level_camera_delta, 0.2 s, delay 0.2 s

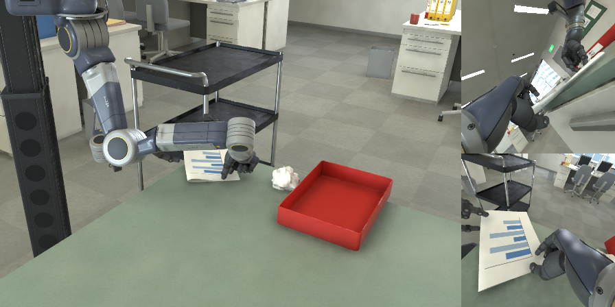R 11 615 1127, -35 91 21, 52 0 86, 9, tips 16 29 124, 15 64 125, 6 43 74, -10 40 67, -21 39 60. L -133 615 1258, 83 52 21, -54 84 4, 33, tips 15 -13 124, 15 -80 125, 6 -43 74, -10 -40 67, -21 -39 59. Camera 629, 1 44 90, 100 -3 0

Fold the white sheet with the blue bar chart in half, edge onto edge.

R499505500500500500501t499500500i500501500m500500500r500500500l500499499 L521501504500500501485t500488500i500512500m500500499r500500500l499500500
